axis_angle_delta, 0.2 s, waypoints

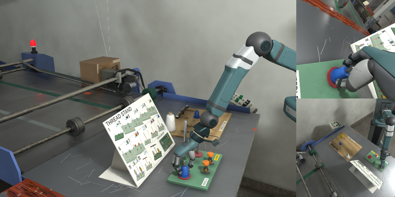R 664 54 48, 0 0 -100, 100 7 0, 21, tips 15 26 124, 24 64 125, 6 60 125. Base. Camera 1011 1162 757, -17 -93 -32, -98 18 -2

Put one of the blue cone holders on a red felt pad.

position: 0.0 0.0 0.0; rotation: 0.83 -0.23 0.51 0.2; gripper: 0.7; thumb: 0.1 0.7 -0.2; index: -0.1 -0.5 -0.1; middle: 0.0 -0.2 -0.1
base: 0.0 0.0 0.0
